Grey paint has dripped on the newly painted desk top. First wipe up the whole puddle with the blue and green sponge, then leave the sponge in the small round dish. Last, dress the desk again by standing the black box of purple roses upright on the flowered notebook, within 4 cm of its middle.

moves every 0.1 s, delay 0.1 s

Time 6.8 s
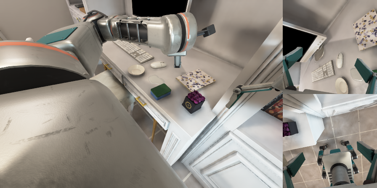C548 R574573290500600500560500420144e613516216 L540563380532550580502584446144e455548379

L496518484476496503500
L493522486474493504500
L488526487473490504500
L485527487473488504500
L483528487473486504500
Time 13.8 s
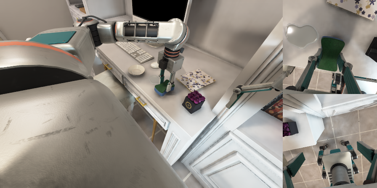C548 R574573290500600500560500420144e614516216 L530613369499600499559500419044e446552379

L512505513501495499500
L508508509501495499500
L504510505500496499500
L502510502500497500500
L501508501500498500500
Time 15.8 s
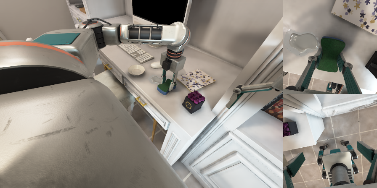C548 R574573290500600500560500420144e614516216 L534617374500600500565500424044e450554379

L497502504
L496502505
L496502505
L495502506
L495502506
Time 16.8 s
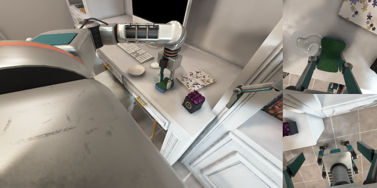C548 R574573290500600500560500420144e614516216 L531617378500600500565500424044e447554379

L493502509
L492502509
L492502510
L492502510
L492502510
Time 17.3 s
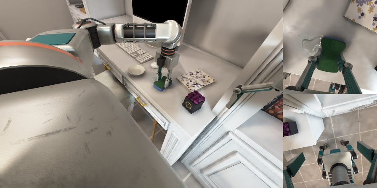C548 R574573290500600500560500420144e614516216 L528617381500600499565499424044e444554379

L492502510
L492502510
L492502511
L492502511
L491502511
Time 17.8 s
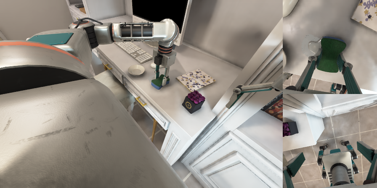C547 R574573290500600500560500420144e614516216 L526617384500600499565499424044e441553378

L491502510
L491502510
L492503510
L492503510
L492502510
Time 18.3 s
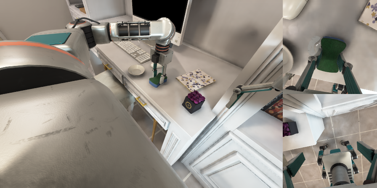C547 R574573290500600500560500420144e614516216 L523617389500600499565499424044e439553378

L491502510
L491503510
L492503510
L492503510
L492502510
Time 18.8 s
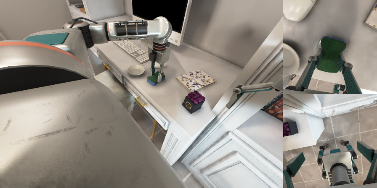C547 R574573290500600500560500420144e614516216 L520617392500600499565499424044e437553378

L492502509
L493502508
L494502508
L494502508
L494503508
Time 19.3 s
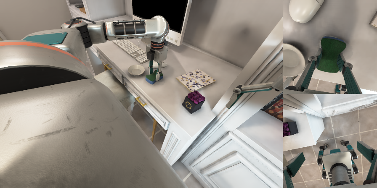C547 R574573290500600500560500420144e614516216 L517617395500600499565499424044e435553377

L494502507
L495502506
L495502505
L495503505
L496502505
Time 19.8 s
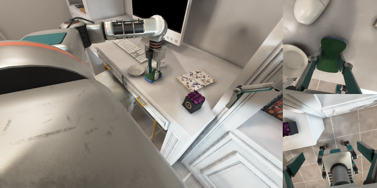C547 R574573290500600500560500420144e614516216 L516617397500600499565499424044e434553377

L496502504
hold
L497503502
L498503502
hold
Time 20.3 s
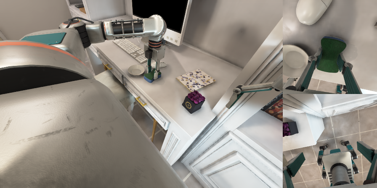C547 R574573290500600500560500420144e614516216 L515618398500600499565499424044e433553377

hold
hold
hold
hold
hold
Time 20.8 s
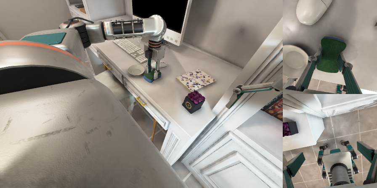C547 R574573290500600500560500420144e614516216 L515618398500600499565499424044e433553377

hold
hold
hold
hold
hold
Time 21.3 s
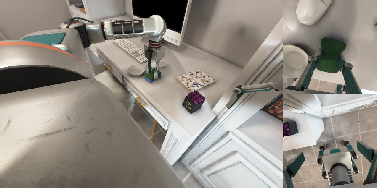C547 R574573290500600500560500420144e614516216 L515618398500600499565499424044e433553377

L499503500
L500503499
L501503498
L501503497
L502503496
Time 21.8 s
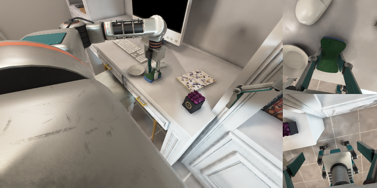C547 R574573290500600500560500420144e614516216 L515618398500600500565500424044e434553377

L503503495
L504503494
L505502492
L506502491
L507503491
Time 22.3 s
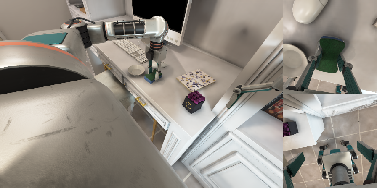C548 R574573290500600500560500420144e614516216 L517618396500600500565500424044e435553377

L507503491
L507503490
L507502489
L507502489
L508502489
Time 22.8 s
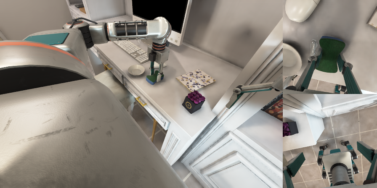C548 R574573290500600500560500420144e614516216 L519618393500600500565501424044e436553378

L508503489
L508503489
L508502489
L508502488
L509503488
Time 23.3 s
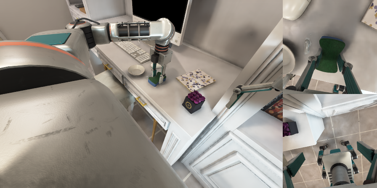C548 R574573290500600500560500420144e614516216 L522618389500600501565501424044e439553378

L508503488
L508503489
L508503489
L508503489
L508503489
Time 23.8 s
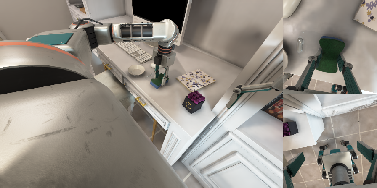C548 R574573290500600500560500420144e614516216 L526618385500600501565501424044e441554378

L507503489
L507503489
L507503490
L507502490
L506502491
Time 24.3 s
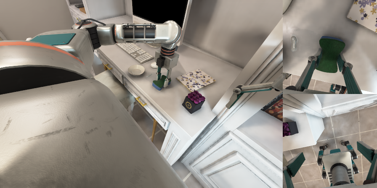C548 R574573290500600500560500420144e614516216 L528618382500600501565501424044e444554379

L505503491
L505503492
L505503493
L505502493
L504502494
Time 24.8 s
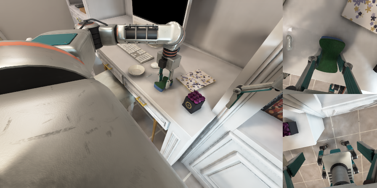C548 R574573290500600500560500420144e614516216 L530618379500600501565501424044e446554379

L503502494
L502503496
L502503496
hold
hold
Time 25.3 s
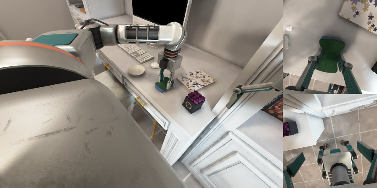C548 R574573290500600500560500420144e614516216 L531618378500600500565501424044e447554379

hold
L500501498
L500499498
L501496499499499500500
L501492500499498500500
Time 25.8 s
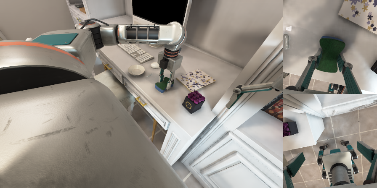C548 R574573290500600500560500420144e614516216 L531618377500600500565500424044e447554379

L500487500500497500500
L499484501500497500500
L496482504500497500500
L494483510500496500500
L490488516500495500500
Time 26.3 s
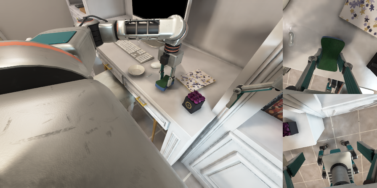C548 R574573290500600500560500420144e614515216 L531612378500600500568500427044e447552379

L488493520500495500500
L486497524500495500500
L485499525500495500500
L484500526500495500500
L484500526500495500500
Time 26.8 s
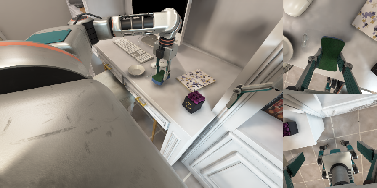C548 R574573290500600500560500420144e614516216 L525609387500600500574500432044e442550379

L484501526500495500500
L485501526500494500500
L485501525500495500500
L486501524501495500500
L487505522501495500500
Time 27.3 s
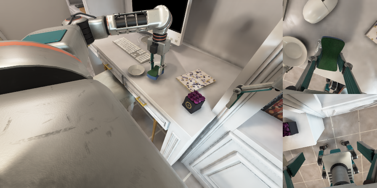C548 R574573290500600500560500420144e614516216 L519609398500600499579499438044e437550378

L489509519501495501500
L492515514500496501500
L496517508500497500500
L499517504500497500500
L500513501
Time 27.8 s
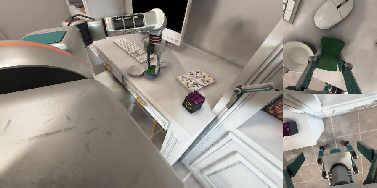C548 R574573290500600500560500420144e614516216 L515614404500600500582500443044e435551378

L500510500500498500500
L500507500
hold
hold
hold
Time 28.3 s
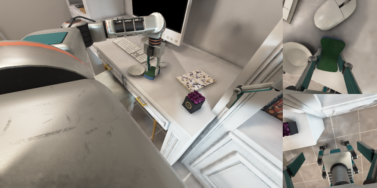C548 R575572288500600500559500419144e614514214 L517616403500600500583500445044e437551377

hold
hold
hold
hold
hold
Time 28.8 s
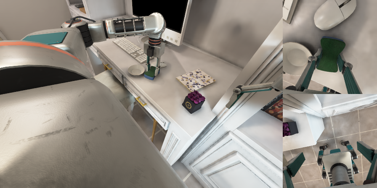C548 R574573290500600500560500420144e614516216 L515617405500600500584500445044e435552378

hold
hold
hold
hold
hold
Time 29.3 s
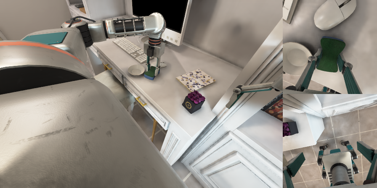C548 R574573290500600500560500420144e614516216 L515617405500600500584500445044e435552378

hold
hold
hold
hold
hold
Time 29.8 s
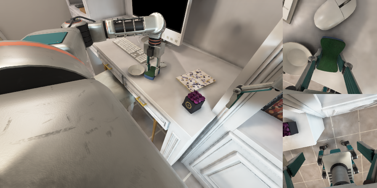C548 R574573290500600500560500420144e614516216 L515617405500600500584500445044e435552378

hold
hold
hold
hold
hold
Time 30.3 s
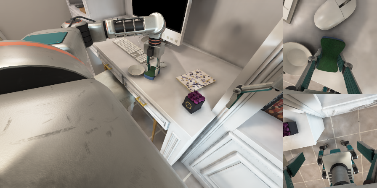C548 R574573290500600500560500420144e614516216 L515617405500600500584500445044e435552378

hold
hold
hold
hold
L500503500
